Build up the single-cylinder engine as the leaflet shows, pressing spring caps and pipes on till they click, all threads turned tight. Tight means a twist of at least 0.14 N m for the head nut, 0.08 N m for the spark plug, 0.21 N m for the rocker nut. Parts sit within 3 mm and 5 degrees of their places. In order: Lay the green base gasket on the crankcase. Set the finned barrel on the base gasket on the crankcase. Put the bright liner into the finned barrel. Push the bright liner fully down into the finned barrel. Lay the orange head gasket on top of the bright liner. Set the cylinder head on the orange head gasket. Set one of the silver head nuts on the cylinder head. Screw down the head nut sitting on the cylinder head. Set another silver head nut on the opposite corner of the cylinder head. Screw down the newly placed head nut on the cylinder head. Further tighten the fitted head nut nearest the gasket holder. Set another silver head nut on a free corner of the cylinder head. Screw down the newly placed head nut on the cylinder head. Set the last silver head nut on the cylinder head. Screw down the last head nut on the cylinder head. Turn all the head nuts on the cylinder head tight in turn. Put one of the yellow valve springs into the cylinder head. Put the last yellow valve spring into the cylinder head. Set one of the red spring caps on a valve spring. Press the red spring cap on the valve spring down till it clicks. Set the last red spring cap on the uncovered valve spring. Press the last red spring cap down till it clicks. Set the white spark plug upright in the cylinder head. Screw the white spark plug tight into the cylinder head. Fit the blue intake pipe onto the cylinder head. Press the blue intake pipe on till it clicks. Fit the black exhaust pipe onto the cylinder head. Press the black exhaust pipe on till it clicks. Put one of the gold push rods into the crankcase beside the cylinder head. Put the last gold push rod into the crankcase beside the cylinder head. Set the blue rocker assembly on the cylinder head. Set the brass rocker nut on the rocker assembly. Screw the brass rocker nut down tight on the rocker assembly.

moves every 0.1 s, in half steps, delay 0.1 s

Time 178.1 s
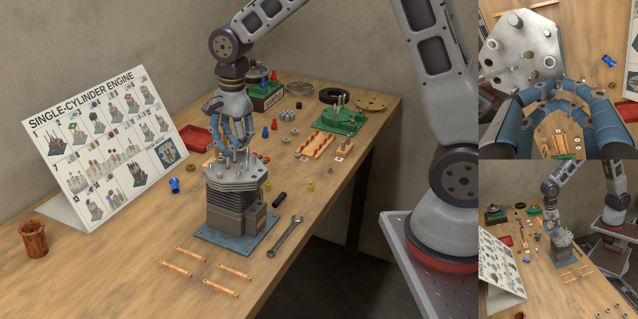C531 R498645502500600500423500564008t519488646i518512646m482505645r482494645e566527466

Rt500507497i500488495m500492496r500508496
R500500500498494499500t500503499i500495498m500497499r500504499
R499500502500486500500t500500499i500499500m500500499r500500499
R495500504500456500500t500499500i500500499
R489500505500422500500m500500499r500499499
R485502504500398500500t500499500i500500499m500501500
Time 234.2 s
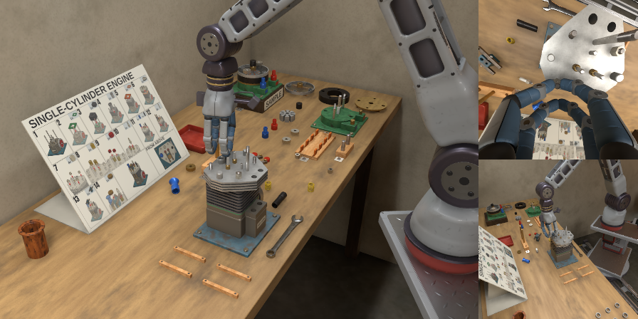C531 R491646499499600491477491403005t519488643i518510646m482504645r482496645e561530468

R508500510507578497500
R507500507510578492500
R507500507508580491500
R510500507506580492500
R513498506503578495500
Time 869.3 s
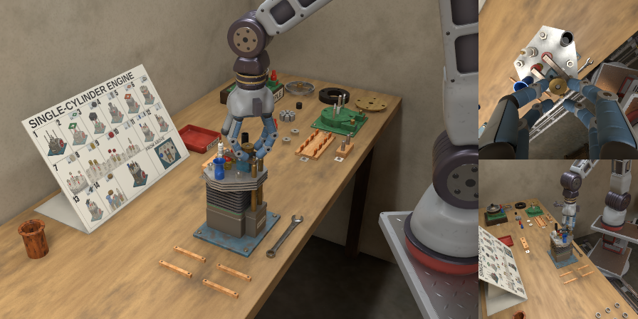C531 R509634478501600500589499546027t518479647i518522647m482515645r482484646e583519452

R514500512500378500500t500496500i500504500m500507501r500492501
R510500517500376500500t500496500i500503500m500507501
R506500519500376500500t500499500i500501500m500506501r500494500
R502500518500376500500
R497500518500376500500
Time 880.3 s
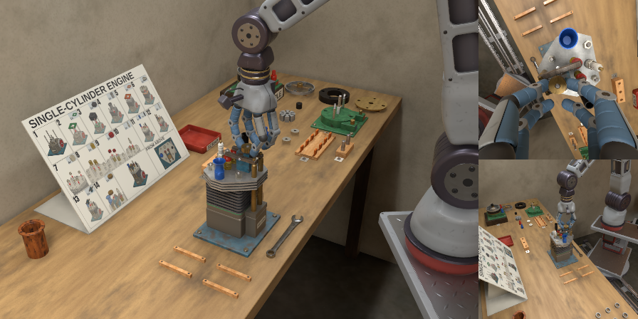C531 R511634483500600500464500593024t518480647i518520646m482514646r482484646e583519453

R503500482500624500500t501503499
R500500483499624502500i500499500
R495500482499626502500m500501500
R493500483498626499500t500505499i500497500m500499500r500501500
R489500485498624499500t500506498i500495498m500498499r500503499
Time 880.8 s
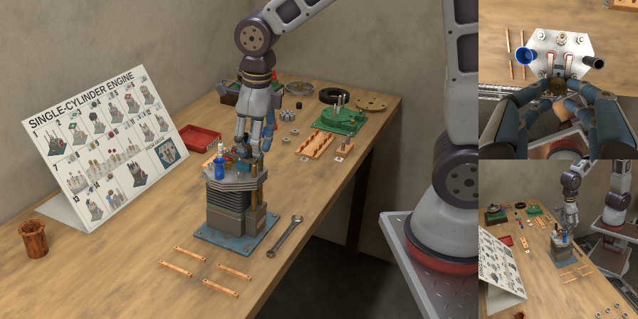C531 R510634479500600500559500581024t519480647i518521647m482516646r482482646e584519452

R485500490500624500500m500497499
R484500491500624500500t500504499m500499500r500501500
R483500496500616500500t500503499i500497499
R488500499500576500500m500502501r500498501
Ri500498500
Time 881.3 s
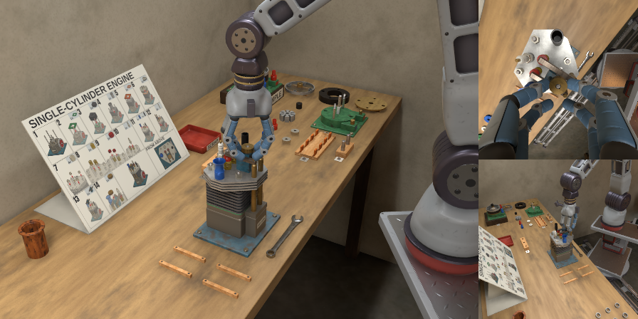C531 R507634477501600500600499496024t518481647i518521646m482514646r482484645e581520452

R500500500t500502499
Rr500499500
Rm500501500
R502500501500494500500t500501500i500499500m500501500
R504500501500482500500t500500501i500501500m500500499
R509500501500450500500t500499500m500501500
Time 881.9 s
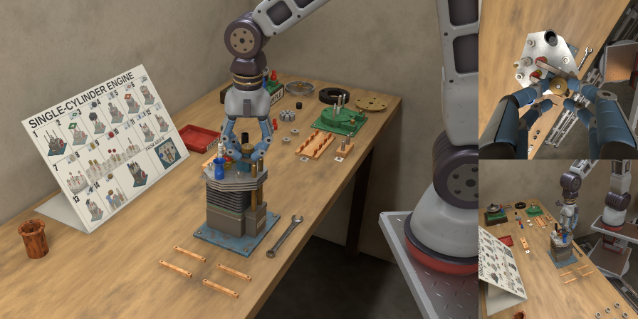C531 R507634477501600500600499497025t518480647i518521647m482516646r482482646e582520452

R513500502500418500500i500502500r500499500
R515500506500394500500t500499499m500502500r500498500
R514500507500382500500t500497499i500504500m500504500r500496500
R514500512500378500500t500496500m500504500r500496500
R511500515500376500500m500504500r500496500
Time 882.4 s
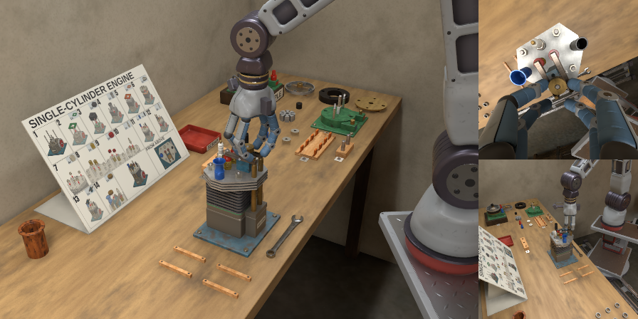C531 R510634479500600500569500572030t518477646i518524647m482518646r482480646e584519452

R506500519500376500500i500501500m500505501
R502500518500376500500r500497501
R497500518500376500500i500499500
R495500518500376500500
R491500516500376500500m500501500
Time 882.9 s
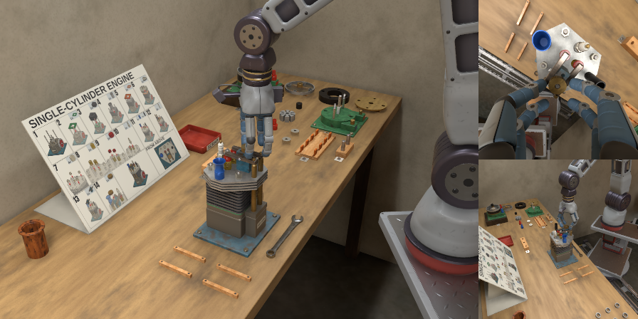C531 R511634484501600499456501590034t518475647i518525647m482524647r482476647e583519454

R488500514502376501500m500501500
R483500510502376501500
R483500507500376500500
R481500504500376500500
R481500499500376500500
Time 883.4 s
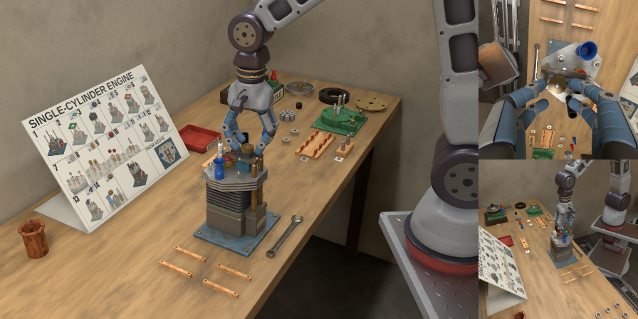C531 R507634486500600500400500500034t518475647i518525647m482524647r482476647e580520455

R482500495500376500500
R484500491500376500500t500501500
R486500488502376501500
R489500485502376501500
R494500481500376500500
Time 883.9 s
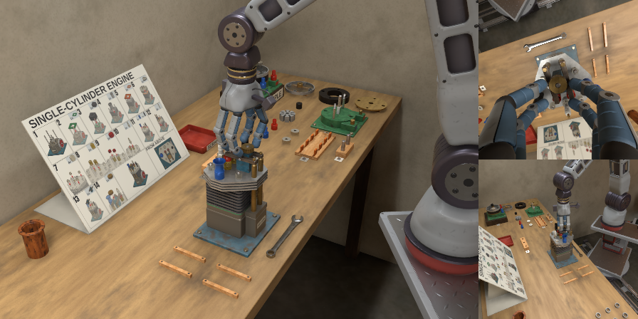C531 R503634484500600500446500416033t518475647i518525647m482524647r482476647e577521455

R498500482500376500500
R503500482500376500500
R505500482500376500500
R509500484500376500500
R510500485500386500500
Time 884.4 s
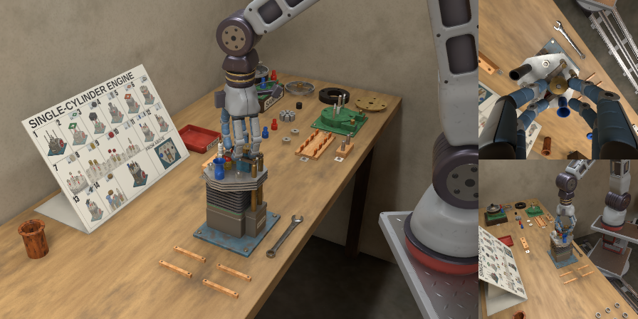C531 R503634479501600500561499421033t518476647i518525647m482524647r482476647e579521453

R507500493500426500500
R502500497500470500500
hold
R500500500
R502500501500502500500t500502500i500497500m500498500r500502500
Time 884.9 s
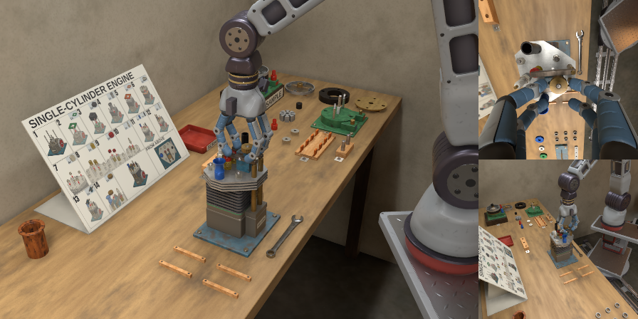C531 R504634478501600500584499445033t518476647i518525647m482524647r482476647e579520453

R500502500500508500500t500505500i500494500m500495500r500505500
R499502502500520500500
R494500505500550500500t500506498i500491497m500492498r500509498
R490500510500582500500t500517493i500476489m500477490r500523490
R491500513500606500500t500523489i500468484m500470485r500530485
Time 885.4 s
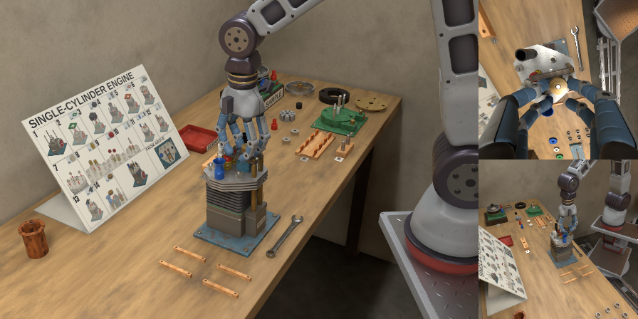C531 R504634479501600500560499420023t518481646i518520646m482514644r482486644e578521453

R491500516500618500500t500518492i500472487m500479490r500521490
R495498518500622500500t500516494i500476490m500492497r500508497
R498498520500624500500t500512496i500481493m500496500r500504500
R502498518500624500500t500510498i500484495m500499501r500501501
R505498518500624500500t500507498i500487496m500502501r500498501
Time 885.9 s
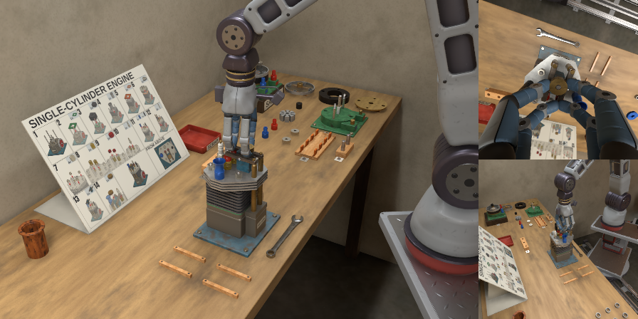C531 R503634484501600499448500414022t519481646i518520646m482507642r482494642e577521455

R509500516500624500500t500505499i500490497m500504502r500495502
R513500514500624500500t500504499i500492498m500506502r500494502
R519500508500624500500t500504499i500494498m500507502r500493502
R519500504500624500500t500503499i500495499m500506502r500494502
R518500498500624500500i500496499m500505501
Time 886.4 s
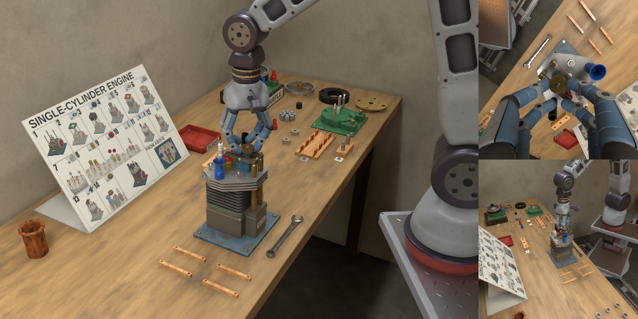C531 R507634486500600499400500498024t518480647i518521647m482514645r482486645e580520455

R518500498500624500500t500502499r500497501
R517500500501626498500i500496499m500503501r500498501
R519500501501626498500t500499500i500498499m500503501r500496501
R523500502502626497500i500499500
R528500502501628496500i500501500m500502501
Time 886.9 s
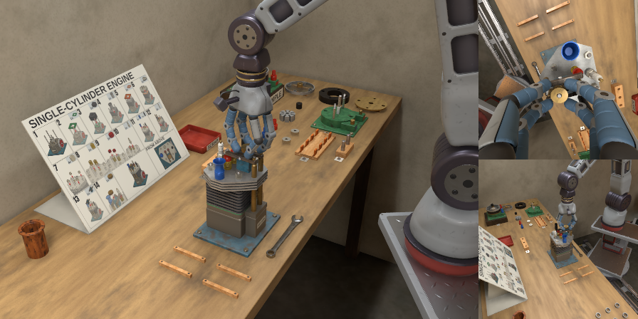C531 R510634483500600499462501593023t519481646i518520647m482518646r482482646e582520453

R519498496501630498500i500502501
R501502484501628498500i500499500
R497500483501626498500t500504499
R491500484500624500500
R489500485500624500500t500505499
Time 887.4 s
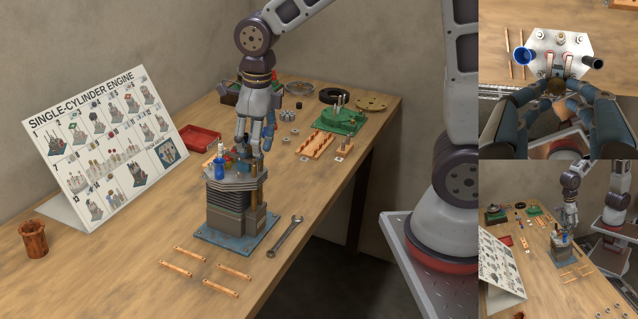C531 R511634479500600500559500581025t518478647i518519647m482519647r482481646e584519452

R485500487500624500500t500505499
R484500491500624500500t500505499
R483500496500616500500i500499499
R488500499498576499500t500505499
Ri500498499
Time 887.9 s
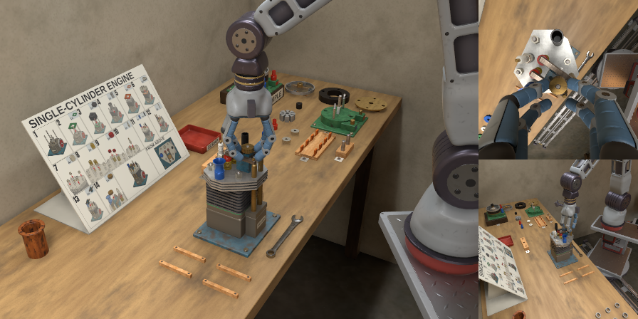C531 R507634477501600500600499496025t518480647i518521647m482519647r482481646e581520452

R500502500500506500500i500497499
Ri500496499
hold
Rt500502499i500497499m500502500r500498500
R502500501500498500500t500498499i500501499m500505500r500495500
R503500499500492500500t500496499i500502499m500505500r500495500
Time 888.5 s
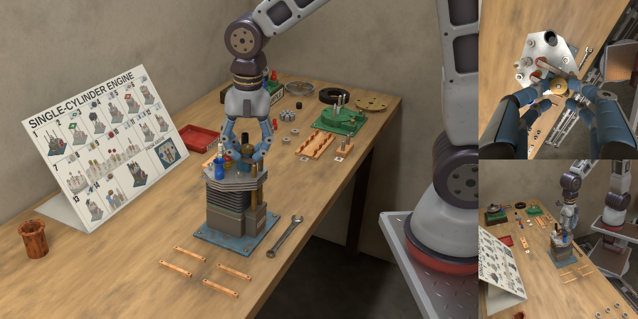C531 R507634477500600500600500494025t518480647i518521647m482521647r482479646e581520452

R503500499500480500500t500496499i500503499m500504500r500496500
R504500501500464500500i500503500
R511500502500430500500t500498500
R515500506500396500500t500499501
R516500509500380500500
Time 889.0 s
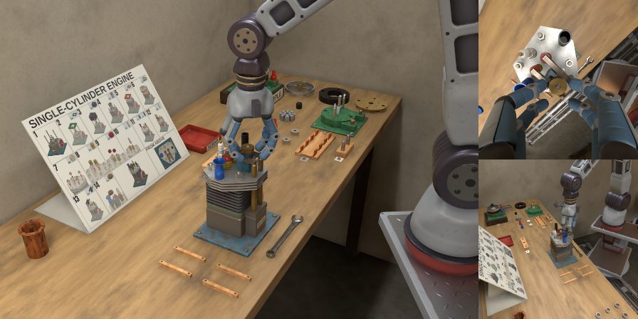C531 R509634478500600500591500542033t518476646i518524646m482525647r482476646e583519452

R514500512500376500500
R511500515500376500500
R507500517500376500500
R502500518500376500500
R499500519500376500500
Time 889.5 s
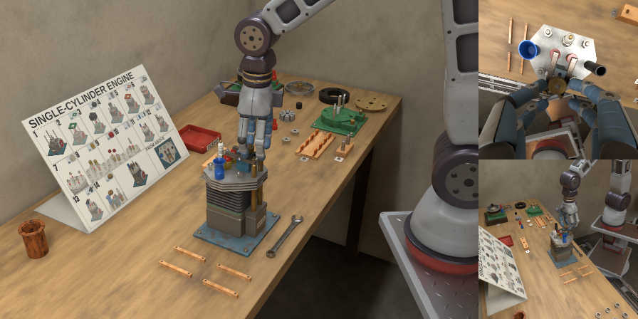C531 R511634482500600499491501600033t518475647i518524646m482525647r482475646e584519453

R495500518500376500500
R491500516502376501500
R488500514502376501500
R485500511500376500500
R483500507501376498500
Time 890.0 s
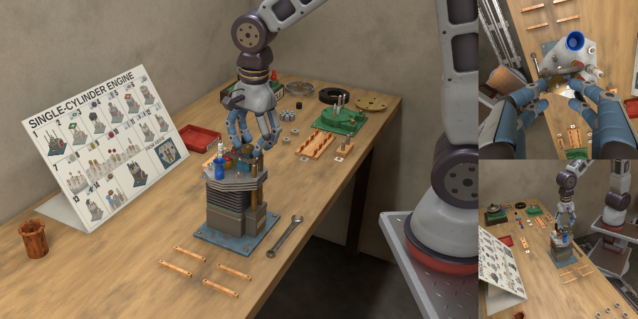C531 R508634486501600499407501536033t518476647i518524646m482525647r482475646e581520455

R482500505500376500500
R481498499500376500500
R482502495500376500500
R484500491502376501500
R485500490500376500500
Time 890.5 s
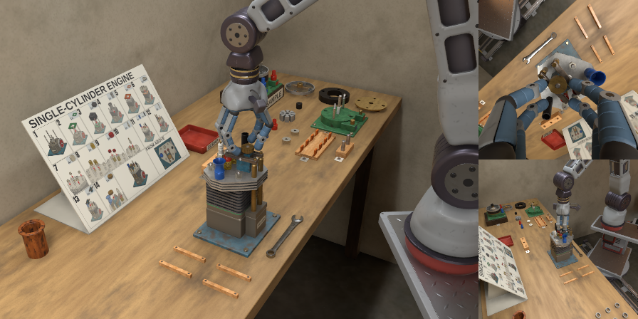C531 R504634485501600500419500441033t518476647i518525646m482525647r482475646e578521455

R489500485500376500500
R493502483500376500500
R498498482500376500500
R500500483500384500500
R501500488500426500500
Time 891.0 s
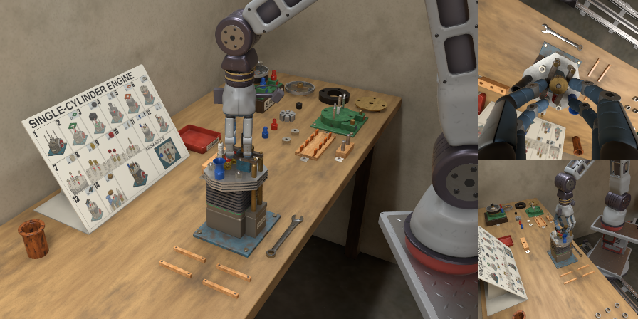C531 R503634481501600500516500401033t518476647i518525646m482525647r482475646e577521454

R501500496500470500500
hold
hold
R499502502500508500500t500502500i500499500m500498500r500501500
R499502502500520500500t500505500i500496500m500495500r500505500
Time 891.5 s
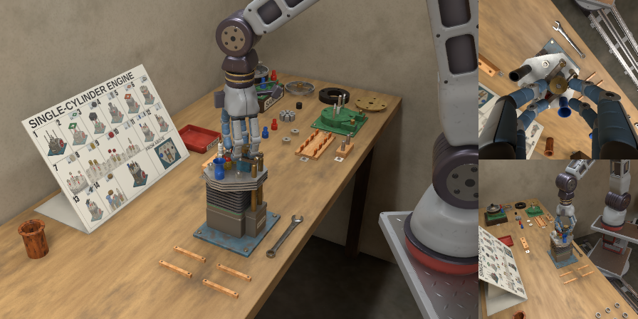C531 R503634481501600500527500404033t518476647i518525646m482525647r482476646e577521454

R500502507500548500500t500505500
R501500513500578500500i500496500m500496500r500505500
R501500516500604500500t500504499i500496499m500495498r500504499
R505500518500618500500t500513494i500482493m500482492r500517493
R509500516500622500500t500522490i500470486m500471485r500528486
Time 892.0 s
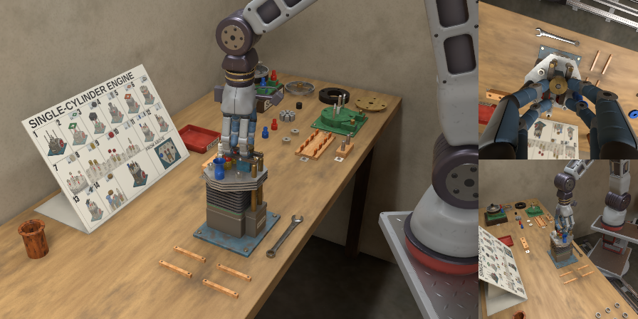C531 R503635484501600500446500416022t518482646i518520646m482511643r482488643e577521455

R513500514500622500500t500520491i500472487m500476488r500524488
R515498510500624500500t500518492i500474489m500488495r500512494
R516498509500624500500t500515494i500479492m500493498r500507498
R517498504500624500500t500513496i500483494m500497500r500504500
R517498500500616500500t500510497i500486496m500499501r500501501
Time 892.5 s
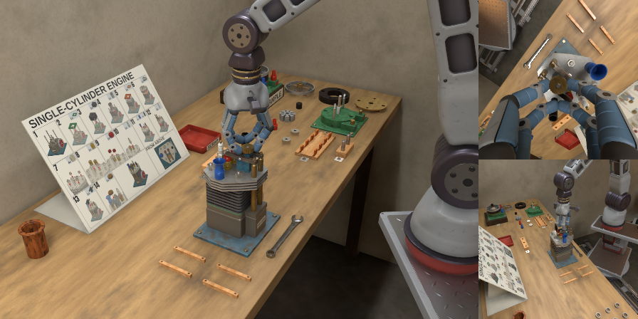C531 R507635485501600499400501509022t518482646i518520646m482506641r482493642e580520455

R511500502502576501500t501508498i500489497m500503502r500498501
R504500508502532501500t501506498i500492498m500505502r500496501
Rt500504499i500495498m500506502r500494502
Rt500503499i500497499m500506502r500494502
Rt500502499i500498499
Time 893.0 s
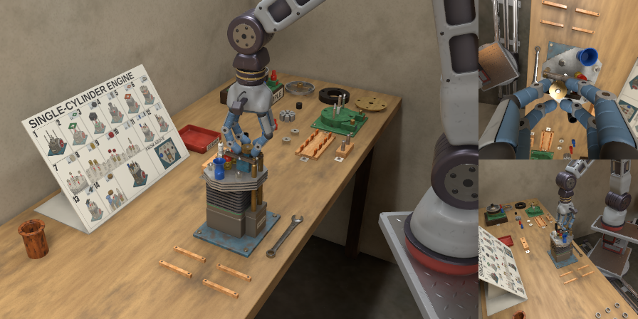C531 R508635484500600499405500532021t518482646i518519646m482511644r482488644e581520454

Rt500501500i500499500m500499500r500501500
Rt501500500i500500501m500497499r500504499
Rt500499500i500501500r500503499
Rm500499499r500501499
Rt500499500i500502500
Rt500497500i500505500m500503500r500497500
Rt500493500i500510500m500511501r500490501
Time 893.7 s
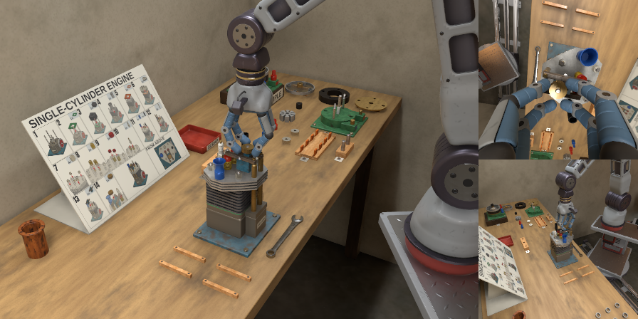C531 R508635484500600498405500531025t519479647i518520646m482511643r482488644e581520455

Ri500512500m500513502r500488502
Ri500512501m500512502r500489502
R501498516i500512501m500507502r500492502
Ri500513502m500504501
Ri500514502
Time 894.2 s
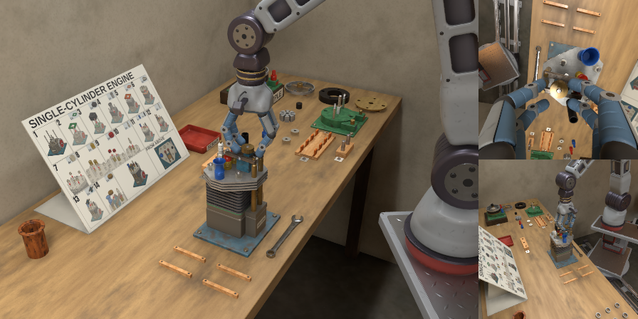C531 R508635484500600498405501531034t519474647i518524645m482525646r482475646e581520455

Ri500515502
Ri500516502
Ri500517502
Ri500518503m500501501
Ri500518503
Ri500519503
Ri500503500
Ri500490499
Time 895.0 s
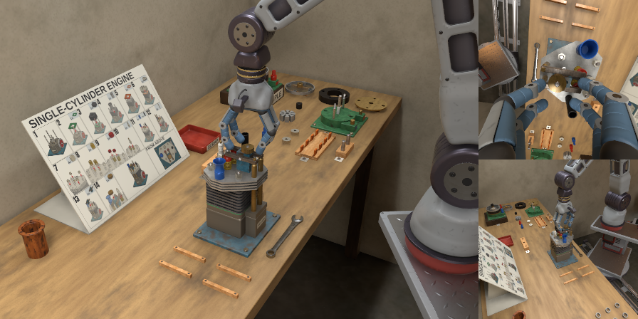C531 R508635487500600500405500532051t519474647i518541648m482526647r482475646e581520455

Ri500486499
hold
hold
hold
R501500498
R499500497
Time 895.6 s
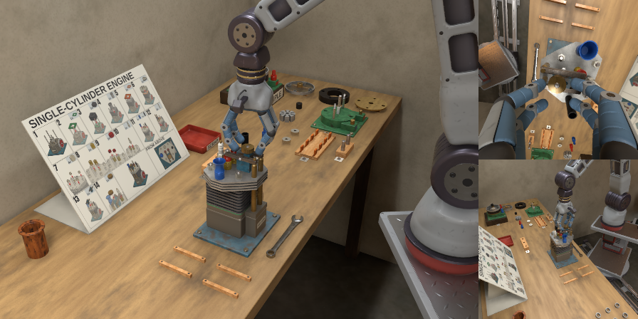C531 R508635486500600500405500532037t519474647i518527647m482526647r482475646e581520455

hold
hold
hold
R501500498t500503500i500495499m500496499r500503500
Rt500505500i500494499m500494499r500504500
Ri500494500m500494500r500505500
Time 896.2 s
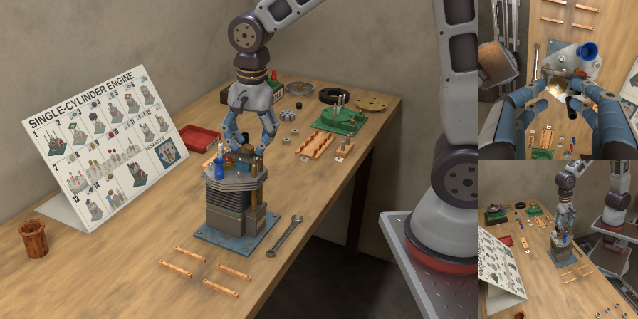C531 R508635486500600500405500532032t519476647i518524647m482524646r482476646e581520455

Rt500505500i500501500m500495500r500505500
Rt500505500i500501500m500496500r500504500
Rt499500500m500495500r500504500
Rt500499500m500495500r500504500
R500500500m500495500r500504500
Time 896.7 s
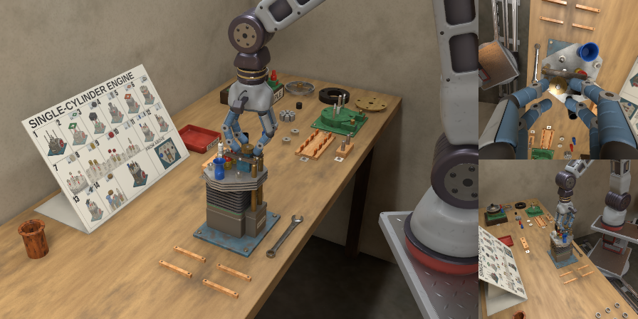C531 R508635485500600500405500532030t518478647i518525647m482516647r482483646e581520455

Rm500495500r500505500
Rm500495500r500505500
Rm500495500r500505500
Rm500495500r500505500
Rm500495500r500505500
